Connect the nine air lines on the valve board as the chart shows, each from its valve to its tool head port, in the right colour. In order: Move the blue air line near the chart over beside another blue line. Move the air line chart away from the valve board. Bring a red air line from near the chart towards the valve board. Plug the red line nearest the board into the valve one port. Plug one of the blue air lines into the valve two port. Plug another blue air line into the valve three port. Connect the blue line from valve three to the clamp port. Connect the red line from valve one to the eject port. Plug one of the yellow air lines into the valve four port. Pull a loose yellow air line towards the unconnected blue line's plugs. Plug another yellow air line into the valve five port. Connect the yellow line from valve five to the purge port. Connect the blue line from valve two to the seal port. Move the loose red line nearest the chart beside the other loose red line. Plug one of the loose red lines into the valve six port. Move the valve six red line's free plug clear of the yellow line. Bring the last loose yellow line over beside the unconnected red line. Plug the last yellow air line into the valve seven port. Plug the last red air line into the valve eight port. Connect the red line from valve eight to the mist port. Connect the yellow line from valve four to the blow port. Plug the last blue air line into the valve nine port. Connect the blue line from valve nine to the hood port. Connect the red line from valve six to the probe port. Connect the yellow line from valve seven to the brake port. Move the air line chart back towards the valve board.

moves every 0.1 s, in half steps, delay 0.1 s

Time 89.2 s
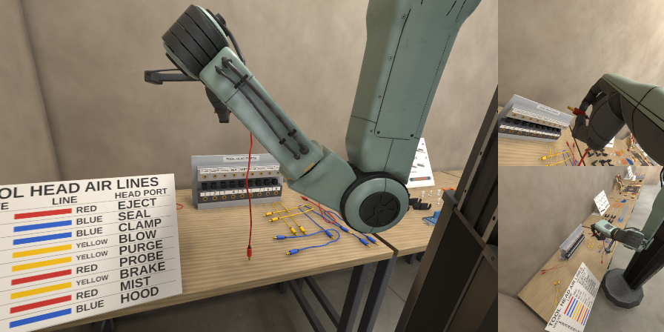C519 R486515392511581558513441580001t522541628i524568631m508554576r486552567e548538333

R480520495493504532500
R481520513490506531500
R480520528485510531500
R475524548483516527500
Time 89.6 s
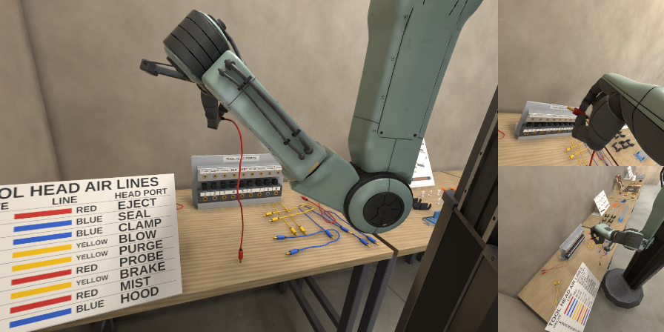C519 R481520393493584553530451582001t522541628i524568631m508554576r486552567e550538333

R470528568480518524500
R463532582479518521500
R460538592478520518500
R458546597477520516500
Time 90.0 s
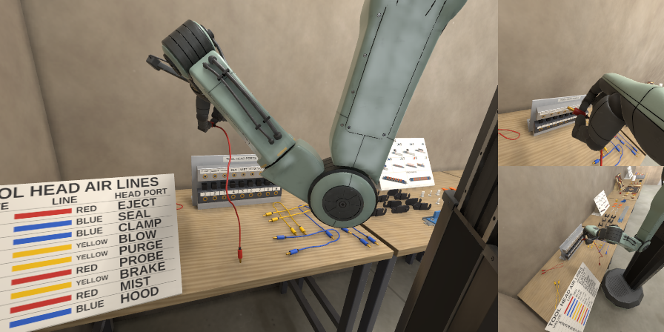C519 R473527408484590541549471582001t522541628i524568631m508554576r486552567e539538336

R457554599476518513500
R458564597477516511500
R461572590480516510500
R472582573480514508500
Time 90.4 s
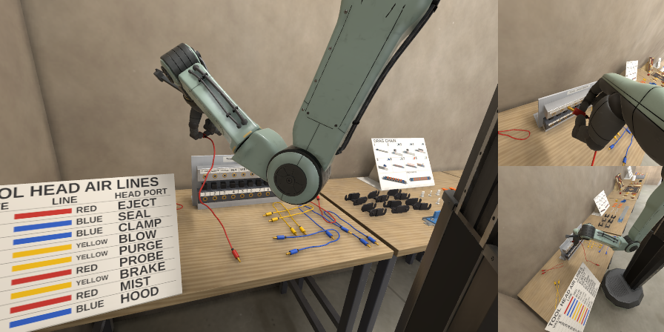C519 R464541429480594526563492577001t522541628i524568631m508554576r486552567e524534347

R481588553480512508500
R493592528481510507500
R505590509483510503500
R513582495484510501500
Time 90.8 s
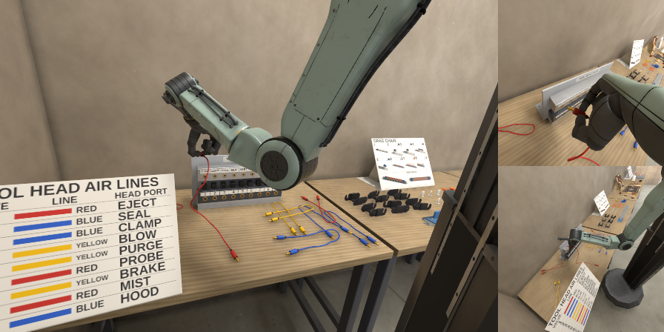C519 R460561438477596514570507571001t522541628i524568631m508554576r486552567e519532355

R515570487486508502500
R515552487486508502500
R514536489486508502500
R508520493
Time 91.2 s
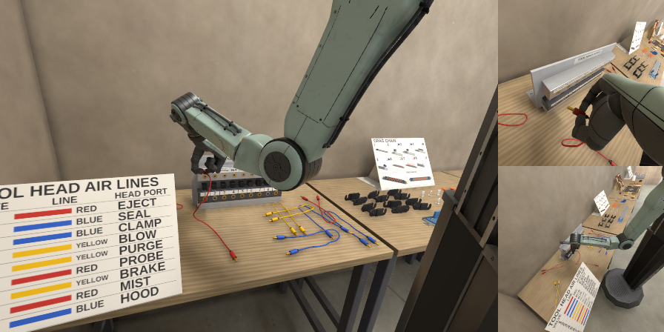C519 R463575435476597504575516564001t522541628i524568631m508554576r486552567e521532355

hold
R500500500498500499500
hold
hold
